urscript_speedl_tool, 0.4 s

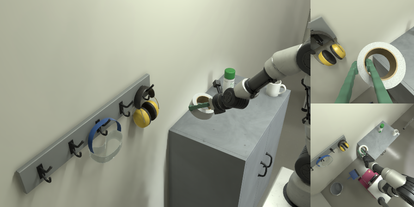R 147 873 1207, -49 59 64, 84 13 53, 19. Camera 1212, -2 58 82, 100 3 0

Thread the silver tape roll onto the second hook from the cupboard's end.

speedl(in_tool([0.039, -0.246, -0.119, 0.32, 0.36, -0.25]), a=5)
rq_move(255)
